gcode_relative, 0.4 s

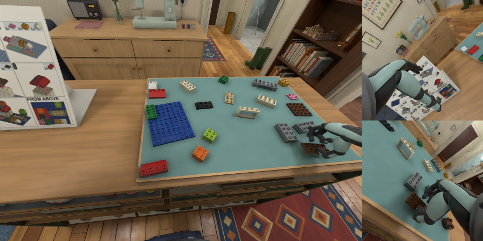R 373 -425 31, 0 0 -100, 99 -14 0, 11, tips 14 23 90, 14 56 91, 5 37 61. L 503 276 333, 0 0 -100, -100 0 0, 81, tips 13 10 103, 18 -89 104, 3 -90 105. Base. Head -9 32. Camera 250 -14 346, 63 -13 -77, -14 -99 5

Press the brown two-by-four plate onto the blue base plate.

T1 G91 G1 X25.7 Y5.3 Z21.6 A0.0 B0.2 C-6.9 S12.4
T1 M100 (thumb) -0.1 -1.0 0.0
